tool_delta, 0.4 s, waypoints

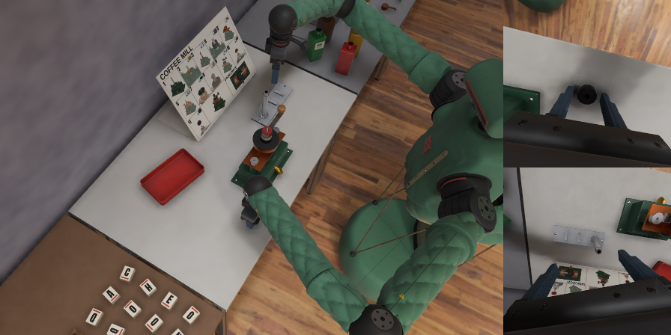R 136 1136 1076, 0 100 0, -15 0 -99, 110. L 70 1364 608, 0 100 0, -51 0 -86, 50. Camera 1384, 4 86 51, 100 -4 0

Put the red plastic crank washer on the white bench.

R500500500500500500500 L497495357
